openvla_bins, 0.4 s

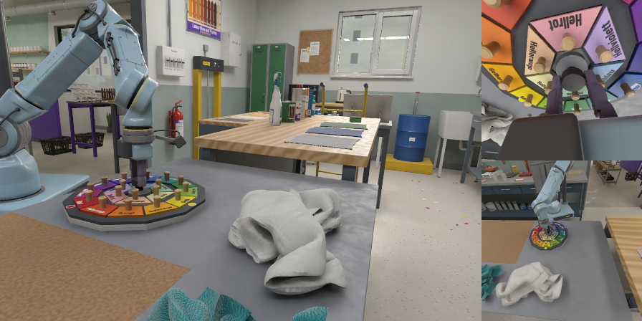R -226 45 699, -3 97 23, -63 -19 75, 31. Base. Camera 268, 3 -97 -23

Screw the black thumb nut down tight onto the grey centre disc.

125 128 126 126 187 142 87 128 128 128
